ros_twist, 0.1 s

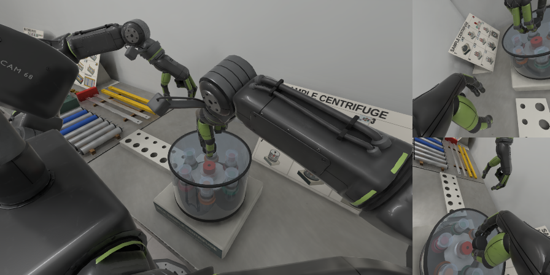R 330 -62 237, 0 0 -100, 61 79 0, 24, tips 14 23 124, 23 60 125, 5 64 125, -10 43 56, -22 42 51. L 442 166 244, 0 0 -100, -60 80 0, 50, tips 15 -15 124, 24 -79 125, 7 -79 125, -10 -40 66, -21 -39 59. Base. Camera 67 -307 550, 57 54 -62, 67 -74 -3

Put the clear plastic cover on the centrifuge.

right_twist: {linear: {x: 0.002, y: -0.001, z: -0.012}, angular: {x: 0.00, y: 0.00, z: 0.00}}
right_gripper: {position: 0.010}
right_thumb: {thumb_x: 0.000, thumb_y: 0.000, thumb_z: 0.000}
right_index: {index_x: 0.000, index_y: 0.000, index_z: 0.000}
right_middle: {middle_x: 0.000, middle_y: 0.000, middle_z: 0.000}
right_ring: {ring_x: 0.000, ring_y: 0.000, ring_z: 0.000}
right_little: {little_x: 0.000, little_y: 0.000, little_z: 0.000}
left_twist: {linear: {x: 0.000, y: 0.000, z: 0.000}, angular: {x: 0.00, y: 0.00, z: 0.00}}
left_gripper: {position: 0.050}
left_thumb: {thumb_x: 0.000, thumb_y: 0.000, thumb_z: 0.000}
left_index: {index_x: 0.000, index_y: 0.000, index_z: 0.000}
left_middle: {middle_x: 0.000, middle_y: 0.000, middle_z: 0.000}
left_ring: {ring_x: 0.000, ring_y: 0.000, ring_z: 0.000}
left_little: {little_x: 0.000, little_y: 0.000, little_z: 0.000}
cmd_vel: {linear: {x: 0.000, y: 0.000}, angular: {z: 0.00}}
